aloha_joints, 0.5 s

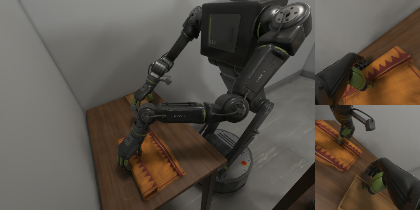R joints 33 25 -49 112 9 -82 48, 501 -81 86, 14 1 -99, 99 10 14, 28, tips 15 25 124, 21 68 125, 4 68 125, -13 69 121, -27 71 109. L joints 45 6 -33 62 8 -67 32, 650 110 29, 0 0 -100, -100 -6 0, 45, tips 16 -14 125, 21 -74 125, 4 -74 126, -13 -73 123, -27 -71 109. Torso joints 452. Base. Camera 652 503 549, -29 -75 -60, -88 45 -14
[0.787, 0.096, -0.580, 1.075, 0.138, -1.163, 0.554, 0.46, 0.016, -0.014, 0.125, 0.021, -0.074, 0.125, 0.004, -0.074, 0.126, -0.013, -0.073, 0.123, -0.027, -0.071, 0.109, 0.581, 0.430, -0.857, 1.946, 0.156, -1.432, 0.845, 0.29, 0.015, 0.025, 0.124, 0.021, 0.068, 0.125, 0.004, 0.068, 0.125, -0.013, 0.069, 0.121, -0.027, 0.071, 0.109, 0.452, 0.000, 0.000, 0.000]

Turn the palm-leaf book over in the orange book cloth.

[0.766, 0.105, -0.584, 1.110, 0.118, -1.147, 0.570, 0.31, 0.016, -0.030, 0.123, 0.021, -0.067, 0.124, 0.004, -0.069, 0.125, -0.013, -0.071, 0.121, -0.027, -0.070, 0.109, 0.581, 0.430, -0.856, 1.946, 0.156, -1.432, 0.845, 0.29, 0.015, 0.025, 0.124, 0.021, 0.068, 0.125, 0.004, 0.068, 0.125, -0.013, 0.069, 0.121, -0.027, 0.071, 0.109, 0.452, 0.000, 0.000, 0.000]
